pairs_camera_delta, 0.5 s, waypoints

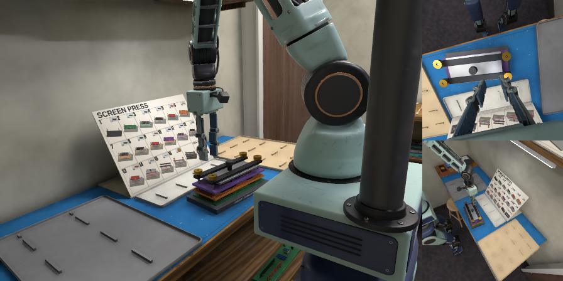R -7 31 909, 6 96 28, -61 26 -75, 37. Base. Camera 430, -5 -96 -28

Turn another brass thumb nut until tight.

position x=-26 y=+19 z=-24 rotation rx=-3.7 ry=-64.3 rz=-18.6 | base forward=+0 left=+0 turn_left=+0.0
